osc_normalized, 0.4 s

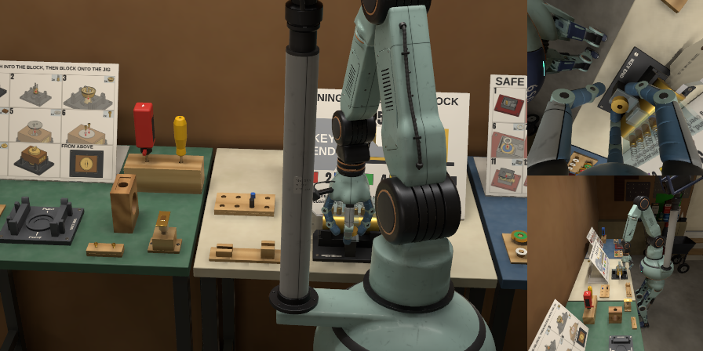R 259 103 78, -9 0 -100, 100 1 -9, 40, tips 0 -25 147, 21 12 146, -29 18 148. Base. Camera -1268 192 1163, 85 5 -53, 7 -100 1

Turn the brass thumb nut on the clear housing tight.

[-0.074, 0.028, 0.004, 0.000, 0.000, 0.000, 0.60, 0.000, 0.000, 0.000, 0.000, 0.000, 0.000, 0.043, -0.024, -0.015, 0.000, 0.000, 0.000]
